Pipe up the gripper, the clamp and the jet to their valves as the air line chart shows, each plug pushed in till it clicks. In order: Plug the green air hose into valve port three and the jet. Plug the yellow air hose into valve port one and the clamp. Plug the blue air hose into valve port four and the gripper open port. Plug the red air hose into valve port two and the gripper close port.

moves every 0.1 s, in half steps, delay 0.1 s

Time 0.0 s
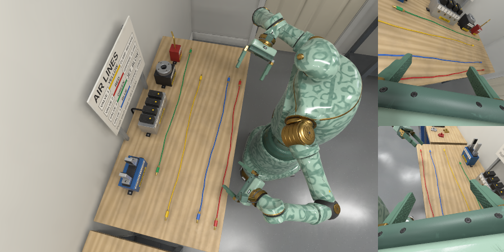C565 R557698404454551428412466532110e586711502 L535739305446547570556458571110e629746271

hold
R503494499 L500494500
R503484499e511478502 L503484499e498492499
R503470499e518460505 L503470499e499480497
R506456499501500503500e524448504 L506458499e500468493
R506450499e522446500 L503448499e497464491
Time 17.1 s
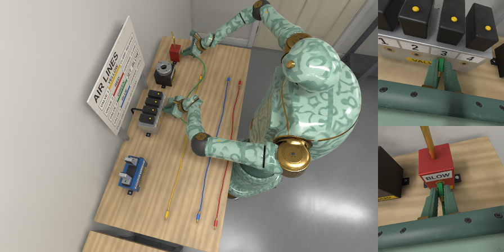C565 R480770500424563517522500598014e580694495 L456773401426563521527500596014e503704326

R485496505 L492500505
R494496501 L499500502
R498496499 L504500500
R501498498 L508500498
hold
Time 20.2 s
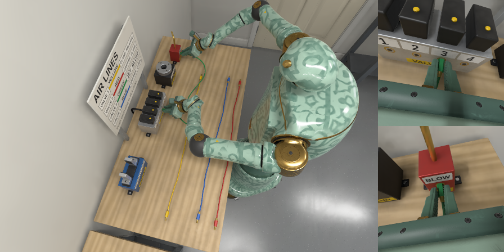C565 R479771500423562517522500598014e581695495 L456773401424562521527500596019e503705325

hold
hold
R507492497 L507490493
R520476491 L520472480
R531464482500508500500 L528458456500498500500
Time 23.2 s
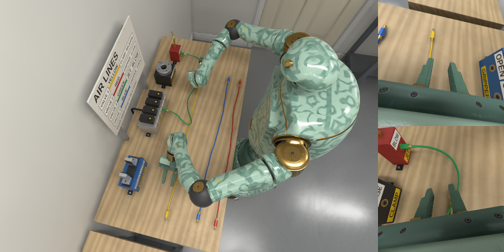C565 R503767457503571571600500495031e544701468 L464767295480563425403500526031e503698278

R512532474497522501500 L497532424500480500500
R510536485497514501500 L496532440500490500500
R506530494 L498524463
R503516499 L500510486
hold
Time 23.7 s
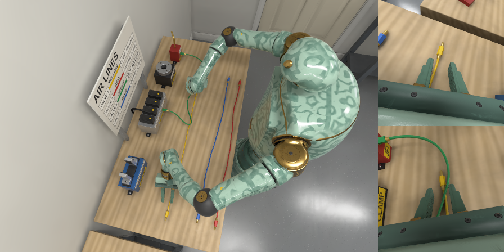C565 R505775453513572568598500481031e542705463 L464775279490563423401500513031e506702272

hold
hold
R499488513500504500500 L500504478500506500494
R497478531500506500500 L498508458500512500500
R498484556 L497516446500514500500
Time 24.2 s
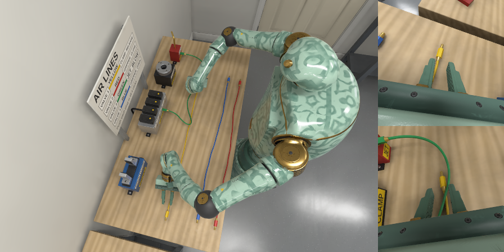C565 R505773456515572568598500479031e543703465 L464775275487563423401500517025e508702269

R501502569 L496520447502514501500
R504520572 L496524462502510501500
R506528561 L497524479
R508532543 L498520492
R507532526500500500500 L501516498
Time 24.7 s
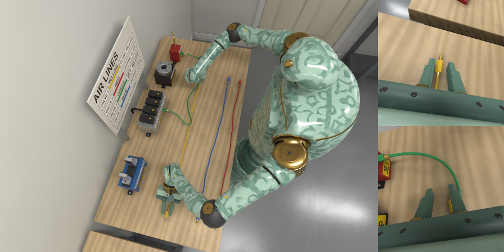C565 R505777471515572568598500478031e550707472 L463781267482563425403500524025e512704264

R509526513 L501508498
R509516504
R515508495
R518504488
R515500481
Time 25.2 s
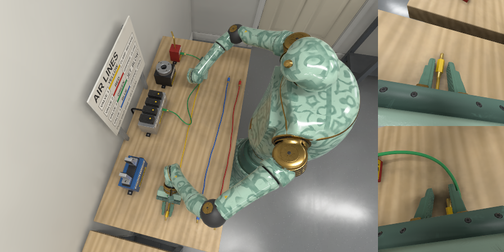C565 R508782472515572568598500478031e551709472 L463783267482563425403500524025e512705264

R509500475
R501498469
R497500465
R495500468
R494502472
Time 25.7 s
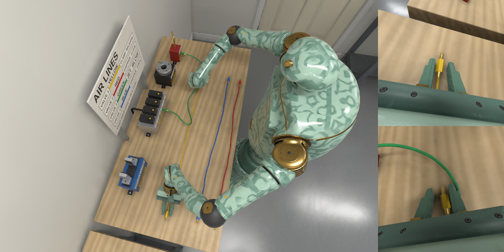C565 R508782464515572568598500478031e548709469 L463783267482563425403500524025e512705264

R496502481
R497502486
R500502493
hold
hold
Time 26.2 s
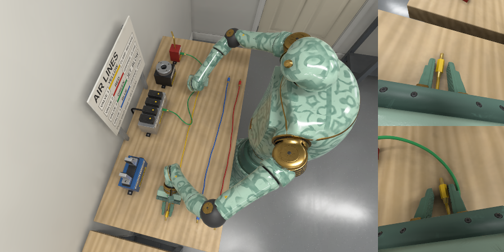C565 R508782461515572568598500478031e547710467 L463783267482563425403500524025e512705264

R501500498500500500470 L502500501500500500476
hold
hold
L500498500
R498488499500498500500 L498484503
R494466498498496499500 L493460507
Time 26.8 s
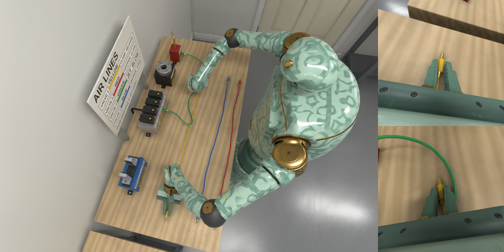C565 R508782461515572568598500478014e547709467 L463782267482563425403500524014e512704264

R488452500500488500500 L490434520500506500500
R487452499500478500500 L489420536498514499500
R487458499500470500500 L490420553497524501500e489458498
R484462499500466500500 L490432563497532501500e491464499
R484466499500464500500 L493444569500538500500e494478501
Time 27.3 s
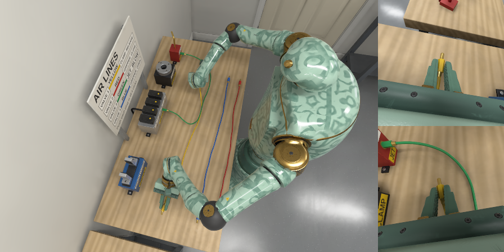C565 R504771461502572569600500496014e548703472 L460765276472563428407500536014e510695262

R484464499500464500500 L494454575500540500500
R485466497500466500500e523496524 L498462577499540502500
R483466496500466500500 L502468582499540502500
R485468497501464498500 L502474585500538500500
R483464496500464500500 L501478587500538500500
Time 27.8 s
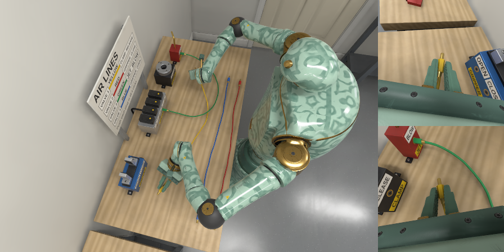C565 R500762460480572566596500528014e554701478 L459755296448563442425500567014e508693265

R483466494500464500500 L503484588500540500500
R483466494500464500500 L506488590500540500500
R480468494500464500500 L506494590500540500500
R478468493500464500500 L508496591500540500500
R475476491500466500500 L508500591500540500500e487502532
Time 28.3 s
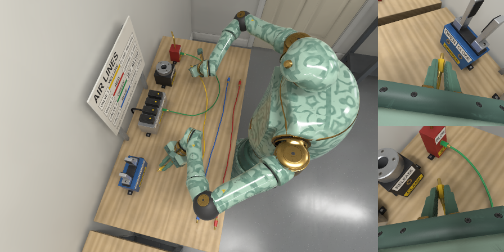C565 R495754459460572557582500558014e560698484 L460752319432563463453501588014e505694272

R471488493500466500500 L508504591502540501500e488502530
R469504492500464500500 L508508591502540501500e488504533
R474520495499462502500 L509514589500540500500
R482530495499462502500 L507518588500540500500
R485534497500464500500 L509522586500540500500
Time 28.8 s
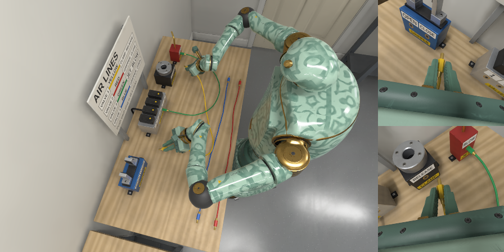C565 R487754457444572541559500581014e565698487 L461754343423563490487501599014e501696281

R486534496498464499500 L510528587500540500500
R486534496498464499500 L507534588502540501500
R486538496498466499500 L505544589502534501500
R486542500500468500500 L499552583500524500500e494522561
R483544501500476500500 L493556567501512498500e497524560
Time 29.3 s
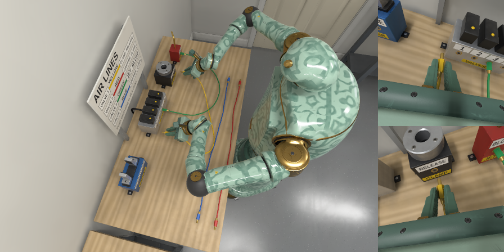C565 R483763456434572522531500595014e570699490 L463763366424563515520501598014e500700293

R481546504 L486552543
R484534502 L489538521
L494518506
R500502500 L498504499500500500500
R502500501500498500500
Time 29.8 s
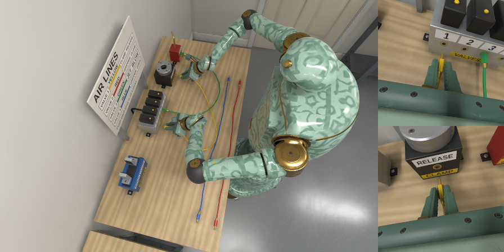C565 R479771456432572517524500597014e568702488 L460773375425563518523500597014e500704300

hold
hold
hold
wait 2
R500498500 L500498500
R490498501500502500500 L492498502500502500500
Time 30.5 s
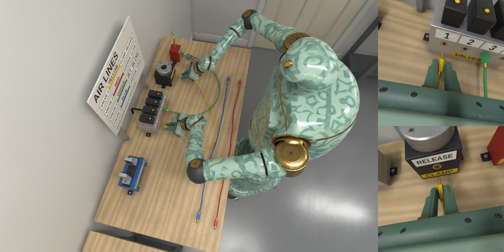C565 R479771457432572516523500597014e568702488 L460773374425563518523500597014e500704300

R479498503500504500500 L481496504500504500500
R475498505 L475498505
R477496506500502500500 L478498505
R482496505 L485498505
R486498503 L488496504
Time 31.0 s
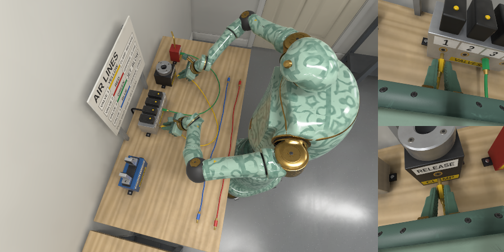C565 R474771458433572517525500597014e564702486 L455773376425563519525500597014e500703301

R486498503 L486498503
R486498503 L486498503
R482498505 L482498505
R477498506 L477498506
R473498509 L474498507
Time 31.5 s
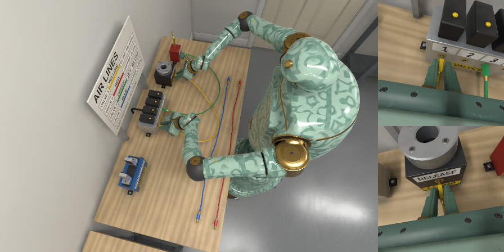C565 R471771459433572517525500597014e562702484 L452773376425564519525500597014e499703303

R474498507 L474498507
R474498507 L474498507
R482498505 L481498504
R493498503 L492498502
R502498501 L500498500
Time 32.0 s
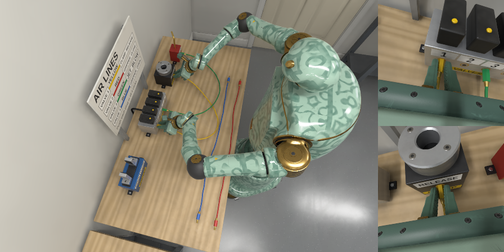C565 R469771459434573517525500597014e561702484 L450773377426565519525500597014e499702304

R506498499 L506498499
R508498498 L508498498
R508498498 L508498498
hold
L508498498
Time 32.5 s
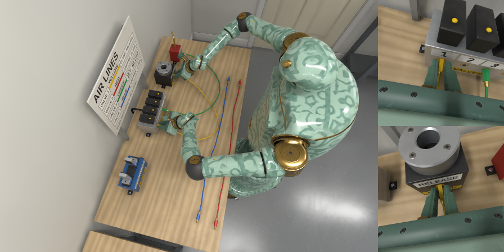C565 R469771459432572517525500597014e562702484 L450773377425563519525500597014e499703303

hold
R508498498500500500517 L508498498500500500517
hold
hold
hold
R503498499 L502498497
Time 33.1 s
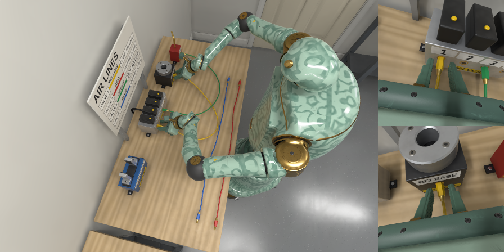C565 R470771459432572517525500597031e562702485 L451773377425563519525500597031e500703303

R519482496 L518482488
R540462493500504500500 L535462475
R557456489499516502500 L549454450500492500500e498476451
R561464490499528502500 L551458428500482500500e501480446
R558474492500536500500 L545470419500470500500
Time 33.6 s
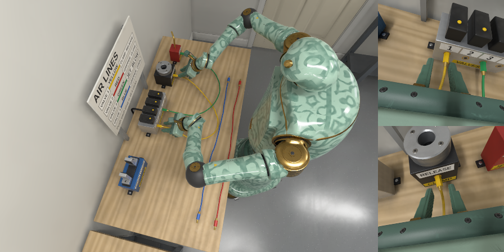C565 R480763457434571524535501594031e568700488 L460764367424563515519500598031e499699293

R554482494502540501500 L539480418499462497500
R554488494502542501500 L536488418499458497500
R556492494502540501500e484512487 L534492417498458499500
R558496492502540501500e483514486 L534496417498458499500
R558500492502542501500e482518484 L535498416498458499500
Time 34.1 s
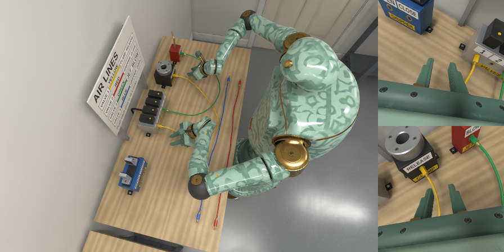C565 R495760456446571546565501576031e566703487 L470761346424564489485500599031e502702285

R558502492502542501500e480522480 L535500416498458499500
R558504492502542501500 L535502416499456497500
R558508492502542501500 L534504417501456498500
R558510492503540499500 L534506417500458500500
R559512490503540499500e467498477 L535510416498458499500e503480481
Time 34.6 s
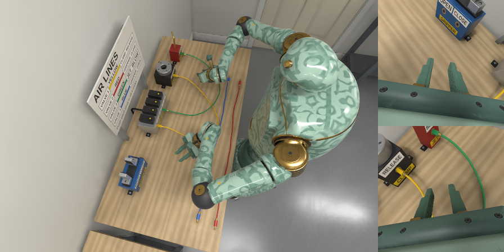C565 R510761454465570563588501548031e561708482 L479761325434565463451499587031e505704277

R557512489502540501500e451468476 L536510418498458499500e495462490
R556514491502542501500e442446472 L538510420499456497500e496462488
R556516494503542499500e439438465 L539512418501456498500e501472479
R558514495503542499500e446446463 L538514420501458498500e507480474
R559516493503542499500 L539516421501458498500e512488470
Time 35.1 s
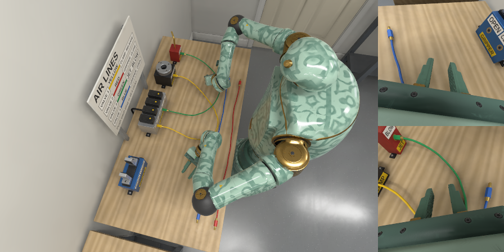C565 R524765452489569572599501515031e549697475 L488764304452566442423499564031e505697271

R558518492501542498500 L541518422501458498500
R557520489501542498500 L543520423499458497500
R558522487500540500500 L543522423498462499500
R559524490502536501500 L543524423500468500500
R558526492500524500500 L540526435500482500500
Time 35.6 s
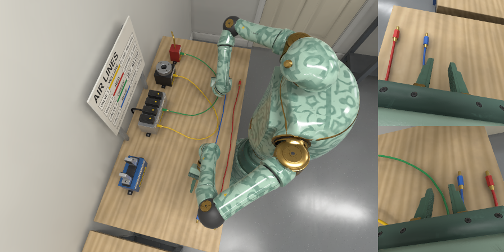C565 R539771449515568572598501479031e543695469 L499769284474566429406500534031e511696261

R551526495500512500500 L531522451500492500500
R532516499 L517514473
R512506500
hold
hold
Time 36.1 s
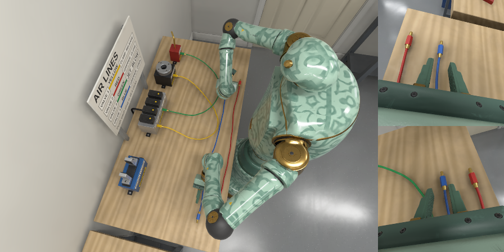C565 R546775449519568571597501474031e544698469 L503773278477566429405500531031e516697256

R507504514498500499494e517508518 L495506478500498500494
R515510529e530514531 L490514456500496500500
R518518535e534518532 L486522444500494500500
R515524531e531520525 L485528443500494500500
R509524523 L486530455
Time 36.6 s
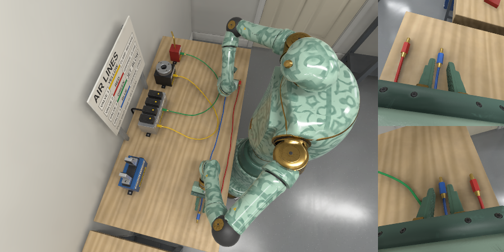C565 R549778455519568571597500474025e550701475 L501777267480566427404500527025e522698249

R505522510 L493528474
R502518504 L498522489
R502512501 L500516496
R500506500
L502502501
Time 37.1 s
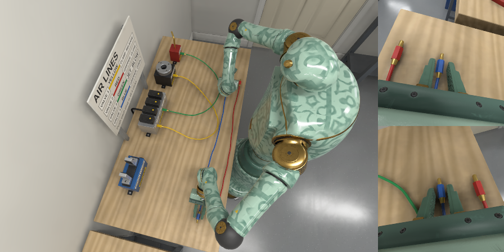C565 R550782457519568571597500474025e552704475 L500782263480566427404500526025e523700249

L499500502
hold
hold
hold
R500502500500500500476 L500500500500500500476
hold
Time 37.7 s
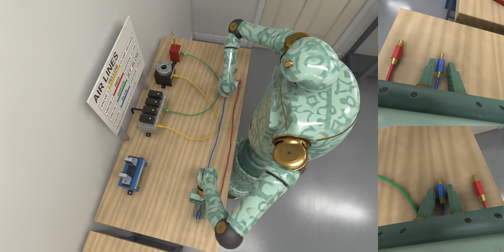C565 R550782457519568571597500474020e552704475 L500783264480566428404500526020e523700249

hold
hold
R493490500 L493488503
R477470502 L481468507
R456450502497494501500 L468452513500508500500
R442438501500482500500 L459446516500520500500
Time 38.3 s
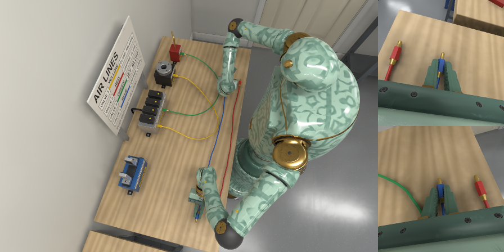C565 R546778457519568571597500475014e551699476 L497779264480566428404500527014e523698248

R437438498501472498500e488462500 L456448517499530502500
R435444494503464499500 L458454518499536502500
R438452489502462501500 L459460519499536502500
R439456484500460500500 L459462519499536502500
R438460482500460500500 L459462519500538500500
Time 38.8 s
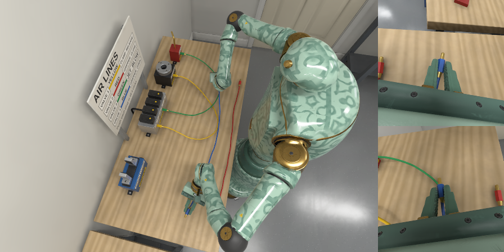C565 R530764455498568573600500503014e548692475 L486767269461566436415500553014e526693244

R438464479500462500500 L458464521500538500500
R438466474500462500500e497492498 L457464522499538502500
R437468472500460500500e497494498 L457466527499538502500
R438470467502460501500e498506496 L458468528500538500500
R438474463499460502500e503518499 L458470528502536501500
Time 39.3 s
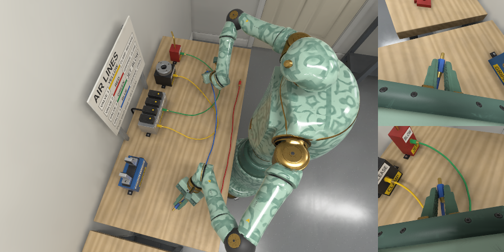C565 R513755449473568568593500537014e547691475 L474758275442566453437501578014e530690240

R439480458499460502500 L457472530502536501500
R440484457500460500500 L456476531499538502500
R439490454500460500500 L455480533499538502500
R442494450500460500500 L456486536500538500500
R444500447499460502500e499530490 L457494537502538501500
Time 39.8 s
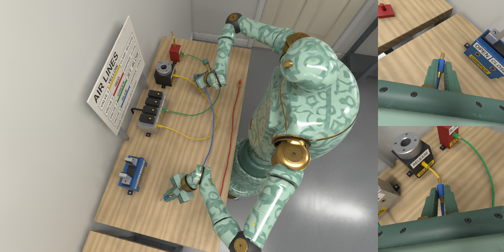C565 R497750438451568555574499567014e547696473 L463752283429566474466501594014e532687239

R445506445497460501500e499528490 L457502537502536501500
R449514446497458501500e498518492 L460514536500536500500
R451520447500458500500 L463524536500538500500
R452526445500458500500 L468532532500538500500
R455534445497460501500 L473540528502538501500
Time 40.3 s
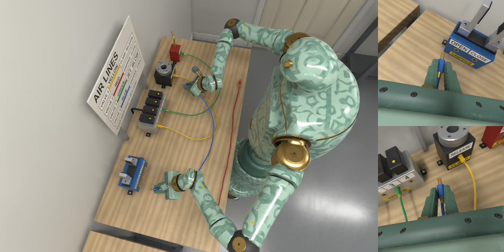C565 R483753424435568534545499589014e545700469 L452756293425566499499501600014e530688240

R457546449497464501500 L475548527502534501500
R457562453498472499500 L475560524501526498500
R459564464500482500500 L474562519501518498500
R466558478 L476556511
R480540490 L484540506
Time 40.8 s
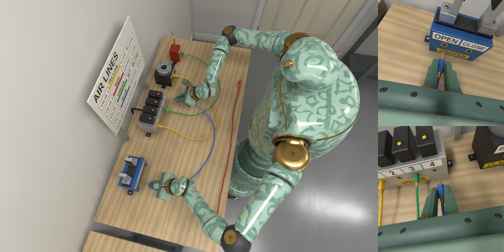C565 R471766412428568517523499597014e542706462 L444769299427566517523500597014e524693245

R492520497
hold
hold
L501500498
hold
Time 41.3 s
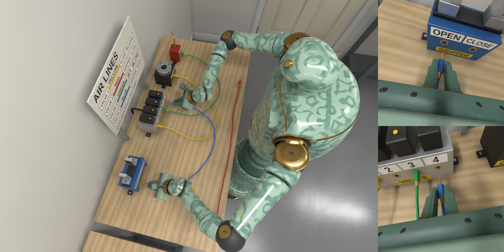C565 R469770411428568517523500597014e541707461 L443773299427566517523500597014e523694247

hold
R502500501 L501498498
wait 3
R489500502 L488500504e489496510
R477502506 L477502506e478496519
R471500508 L471504508e476498523
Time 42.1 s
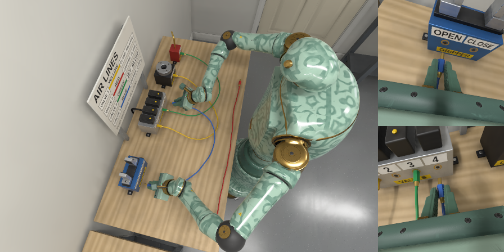C565 R468771412428568517523500597014e541707460 L441773299427566517523500597014e521694248

R474500507 L475502510e484502518
R481498504 L481498507
R488498504 L488498504
R488500504 L489500502
R485498505 L485498505
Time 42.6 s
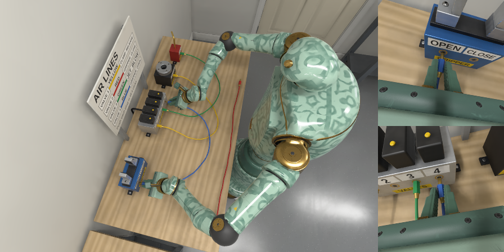C565 R462771413428568517523500597014e540706458 L436774301427566517523500597014e518694252

R482498505 L482498505
R478498508 L478498505
R473498509 L472498506
R474498507 L471498508
R474498507 L472498506
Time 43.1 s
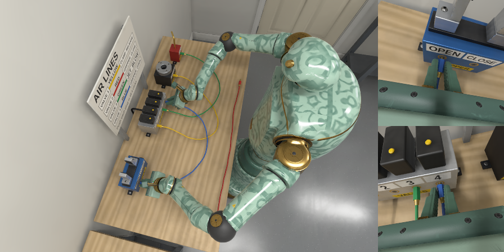C565 R459771414429569516523500597014e539706456 L433774302428567517523500597014e516693255

R480498506
R493498503 L489498502
R502498501 L500498500
R506498499 L506498499
R510498499 L508498498
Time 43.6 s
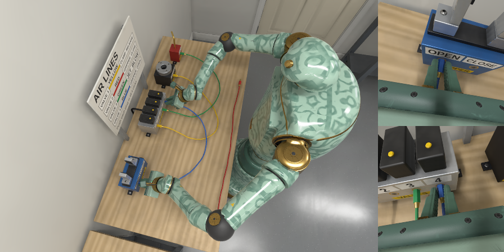C565 R458771414429568517523500597014e539706457 L432774302428567517523500597014e516694254

L508498498
hold
hold
R510498499500500500517 L508498498500500500517
hold
L508498498
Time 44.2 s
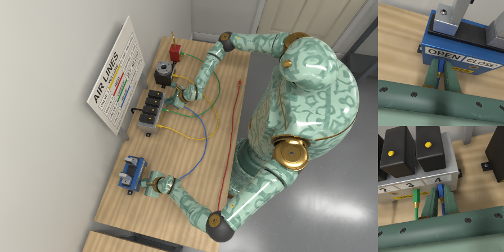C565 R459771414428567517522500597031e539706457 L432774302427566517523500597030e517694254

hold
R508492498 L508492498
R527476498 L526476493
R553460503500506500500 L546460487500494500500
R576458511500514500500e517484537 L565456480500486500500
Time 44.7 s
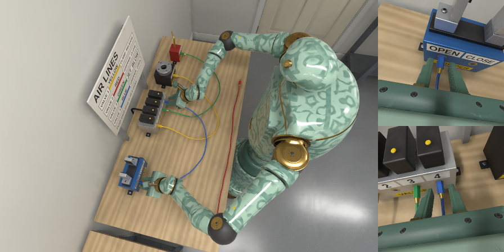C565 R463768414428568517523500597031e541705461 L436770300427566517522500598031e520691249

R583466518500522500500 L569464478500476500500
R579478522500532500500 L564476475500470500500
R572486525500538500500 L558484476501464498500
R571492527500540500500 L560488474501462498500
R573496528501540498500e508520498 L560492474500462500500
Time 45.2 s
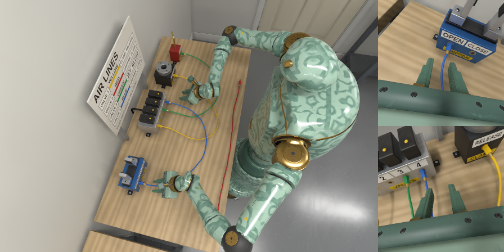C565 R483761419434568533546501589031e545707466 L453763295425566499498500600031e528691242

R574500529501540498500e507520497 L560496474498462499500
R574502529501540498500e507520497 L561498475499462497500
R571504529500540500500e502512497 L563502476501462498500
R573506528500540500500e487482494 L561504475500462500500
R573508528500540500500e470448488 L564506475500462500500
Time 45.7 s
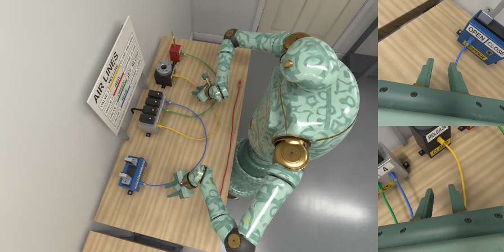C565 R502761427450568553573501568031e545709466 L469762288430567474465499594031e529692242

R571510529501540498500e459426478 L564508475498462499500
R573510531503540499500e460424474 L564510475499462497500
R573510531503542499500 L563512476501462498500
R574512529500542500500 L563512476500462500500
R575516527498542499500 L565514477498462499500e485514516
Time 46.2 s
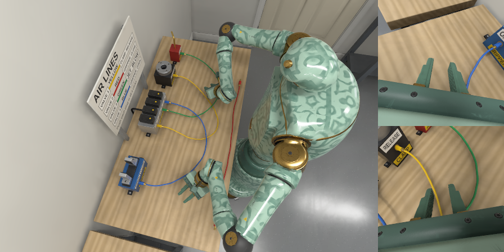C565 R521764434471568567592501539031e538694461 L485763282442567454437499578031e528696243

R575516527499540497500 L565516477499460497500
R575518524501540498500 L565516477501460498500
R574518522500540500500 L565518477500462500500
R575518520500540500500e510514514 L566518478498462499500
R575520520498540499500e518522521 L565518480498462499500
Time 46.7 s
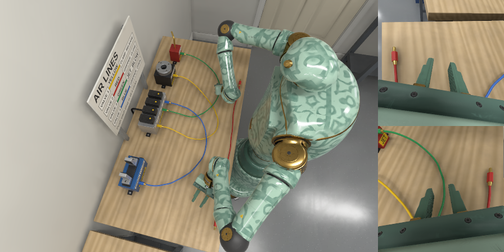C565 R540769440495569573600501505031e538693461 L502767276461567437415499553031e526699246

R578522519498538499500e518522521 L567518481500464500500
R582522517500532500500e517522518 L572520477501466498500
R578520512501522498500e516524515 L571520479501476498500
R565514506501512498500 L560514484500486500500
R547510502 L543508489
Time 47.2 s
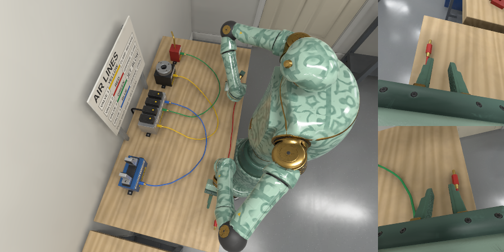C565 R559774444515568571598500478031e542699465 L519772271478568430404500529031e526701246

R522504500
hold
hold
hold
hold
